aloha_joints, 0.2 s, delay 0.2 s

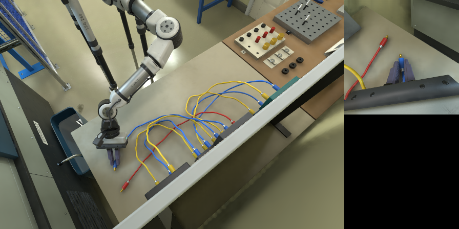R joints -14 89 107 96 137 49 -71, 811 -368 16, 59 -40 -71, -56 -83 0, 14. Torso joints 676. Base. Camera 1066 -259 769, -35 24 -90, 58 82 -1
[-0.250, 1.551, 1.866, 1.669, 2.392, 0.854, -1.233, 0.12, 0.676, 0.000, 0.000, 0.000]

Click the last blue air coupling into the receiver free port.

[-0.251, 1.577, 1.848, 1.676, 2.368, 0.887, -1.250, 0.00, 0.675, 0.000, 0.000, 0.000]
